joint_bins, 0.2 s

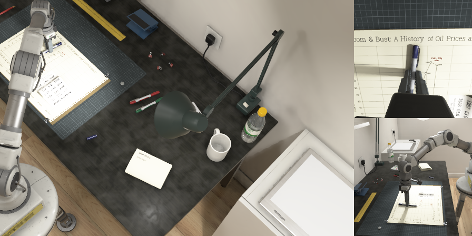R joints -31 58 18 59 -17 66 54, 516 407 22, 0 0 -100, -10 -99 0, 9. Torso joints 137. Camera -82 -651 1674, 40 25 -88, 69 -71 11

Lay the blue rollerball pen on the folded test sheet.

129 121 129 129 130 134 127 0 128
